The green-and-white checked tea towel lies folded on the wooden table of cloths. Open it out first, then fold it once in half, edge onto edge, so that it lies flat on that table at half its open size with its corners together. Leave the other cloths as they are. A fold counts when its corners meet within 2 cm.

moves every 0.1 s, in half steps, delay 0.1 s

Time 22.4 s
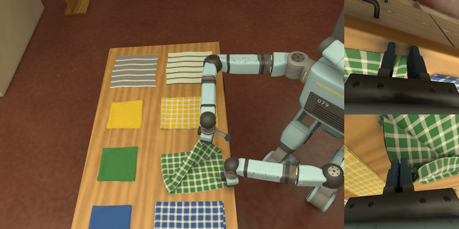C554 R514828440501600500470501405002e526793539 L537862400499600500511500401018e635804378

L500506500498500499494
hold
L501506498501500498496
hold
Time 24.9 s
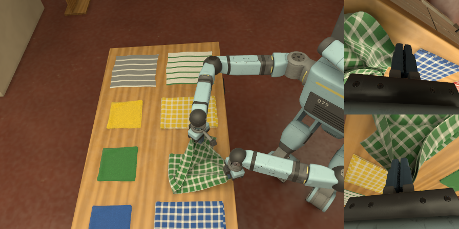C554 R502814434500600500430500429002e526787531 L538836398488599500532504405002e638791369

R445436466495532511500 L504406496505472518500
R442436464491530513500 L504408496505472518500e522450473
R443438463487528518500 L505414494505474518500
R444436461483524521500 L505418494505474518500
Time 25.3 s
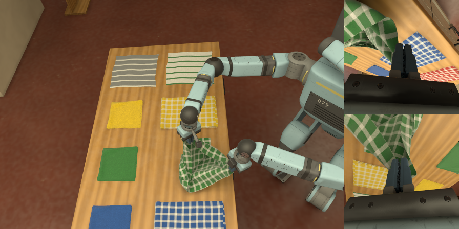C554 R489800427492600495415491448002e526781521 L539815397475597499550513414002e643781362

R444436459482522522500 L507422495505474518500
R447436458479520523500 L506422496506476519500
R451436460479518525500e507470472 L504422496505476521500e524462483
R453434461477516524500e508470475 L504422496505478521500e522458487
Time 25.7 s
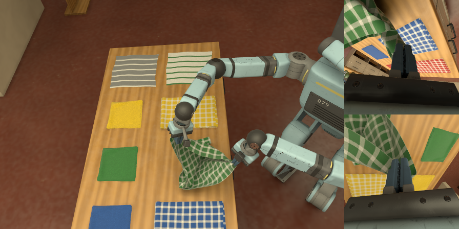C554 R477786418475595484411471466002e527775513 L540797396461592497563524426002e648774358

R455430464477512524500e508474475 L507420495508478520500e520464487
R460428464476510526500e509476478 L504418496510476521500e519466489
R462424463475508528500e509476482 L503412495509476522500e519464494
R471416468475504528500e510474485 L502406496509478522500e518462495
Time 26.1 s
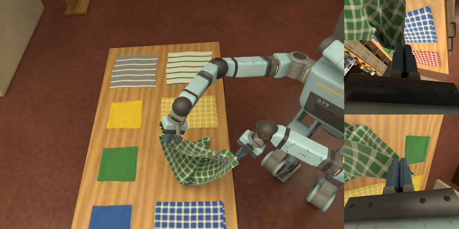C554 R468770410456585472415450481002e529769507 L541779394448585494570539441002e652765355

R478412473478500527500e508474488 L504400497511480523500e516460499
R483410480480498526500e509474491 L502398496511480523500e514460503
R487412485482498522500e508474493 L499402497512482521500e513462506
R488412487483498521500e511472492 L499406497512484521500
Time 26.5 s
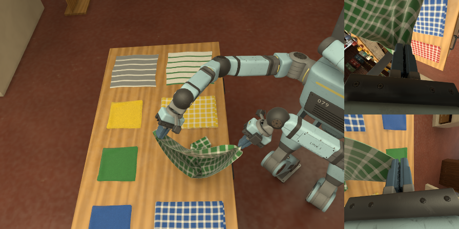C554 R463751404441570459427433491002e531763503 L542757394435576491570556456002e656756355

R489414490483498521500e509472491 L499406497512486521500
R491416491484498519500e511476492 L501410498511486519500
R493418492482500518500e511474492 L500412500511486519500
R493420492482500518500 L498416499511488519500
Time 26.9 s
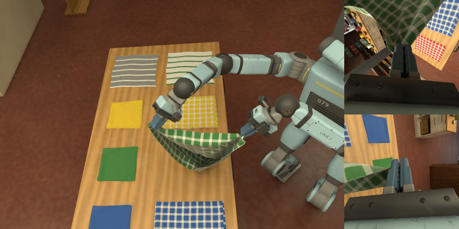C554 R461732402433555451437422500002e534756501 L541736393425566490565569469002e658748358

R493422492485498517500 L498416499512490517500
R493424492485498517500 L501418498510490516500
R495426493482498518500 L501424498509490518500
R496432491482498518500 L500428500509492518500e507470517
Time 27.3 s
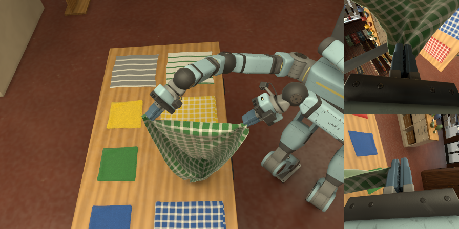C554 R459714400427539444447415509002e537751498 L541718393418557489558579480002e658742362

R496438491482498518500 L499436497508492515500
R496446489482498518500 L502444496504494513500
R497456487483498516500e506492496 L502454496503494513500
R498466486483498516500e502496501 L502464496504494511500
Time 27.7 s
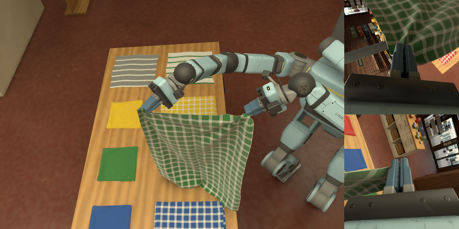C554 R458701398424521438459411520002e539749495 L542704392413548487549586487002e659736365

R500474487483498516500 L502474496503496508500
R498486486484496514500 L502484496499498506500
R497494483485496513500 L502492492497498505500
R500498478487498513500 L501498480496498504500
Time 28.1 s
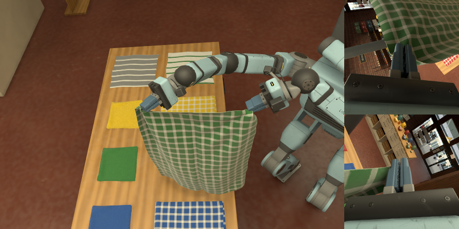C554 R458696395424505435468410530002e539749495 L542699391411543485545589489002e660734366

R504498473487498513500 L503500468494496504500
R504500469488496514500 L504500455
R504502466491496513500 L505502449496498503500
R504502466492498512500 L504504446495496502500
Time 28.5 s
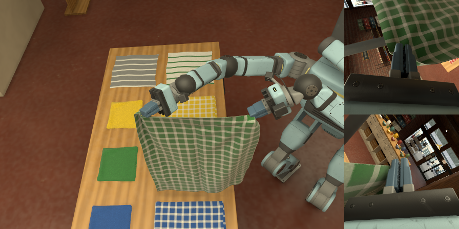C554 R459696389426491433476411538002e538752492 L543699384410540481543590487002e662735363

R503502468492498512500 L504502446495496502500
R502502470492498512500 L503500448495496502500e515502483
R504502470493500510500 L503502450495498502500
R503502472493500510500e510516467 L505502449495498502500
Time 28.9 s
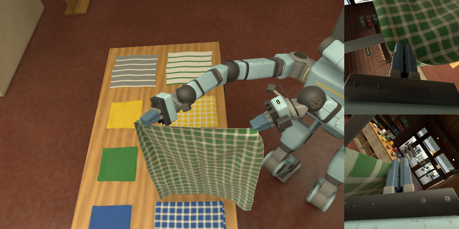C554 R459697381428481433483411543002e540754486 L543700372410538478542590484002e664737359

R504502470493498510500e511522461 L505502449495496502500
R502504470493498510500e512522459 L503504450
R501504476494500508500e511518461 L503504454497496501500
R498504486497500505500 L504502473
